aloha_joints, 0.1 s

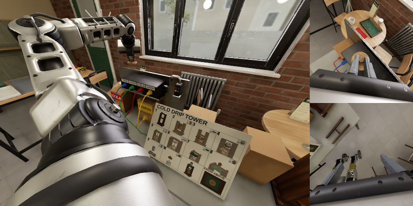R joints -13 119 19 127 115 -76 42, 324 -303 326, 0 0 -100, 0 -100 0, 110. L joints 37 118 -36 85 80 -70 -127, 295 733 443, 23 60 -77, 93 -36 0, 16. Torso joints 479. Base. Head 60 35. Camera 84 76 589, 41 71 -58, 87 -50 0
[0.646, 2.053, -0.624, 1.485, 1.405, -1.225, -2.225, 0.14, -0.230, 2.077, 0.329, 2.220, 2.009, -1.329, 0.737, 1.00, 0.479, 0.000, 0.000, 0.000, 1.050, 0.618]

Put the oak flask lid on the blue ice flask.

[0.649, 2.053, -0.623, 1.485, 1.408, -1.224, -2.233, 0.00, -0.231, 2.078, 0.329, 2.219, 2.009, -1.329, 0.737, 1.00, 0.479, 0.000, 0.000, -0.118, 1.049, 0.618]
